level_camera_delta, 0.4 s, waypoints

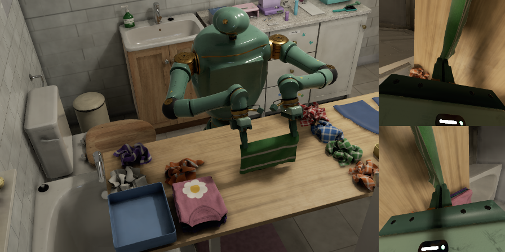R 153 1071 1221, 11 90 -42, 23 -44 -87, 3. L 365 1071 1277, 11 90 -42, -23 43 87, 3. Base. Camera 1243, -4 62 79, 100 7 0

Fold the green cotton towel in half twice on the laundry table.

R499518507494500499502 L499517508494500499502 B500500500
